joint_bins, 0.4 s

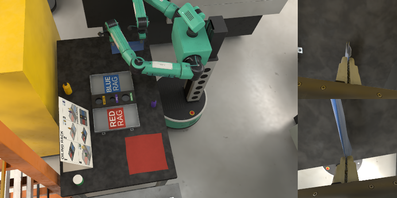R joints 102 44 -86 134 -75 93 -89, 385 -149 141, -1 0 -100, -1 -100 0, 3. L joints 97 -5 -87 66 -84 95 -109, 605 -149 138, 0 0 -100, 0 -100 0, 3. Torso joints 552. Base. Camera 644 1214 1842, -12 -44 -89, -99 16 6

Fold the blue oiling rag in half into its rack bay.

132 104 132 100 132 133 126 13 133 139 131 119 130 135 110 10 128 128 128 128
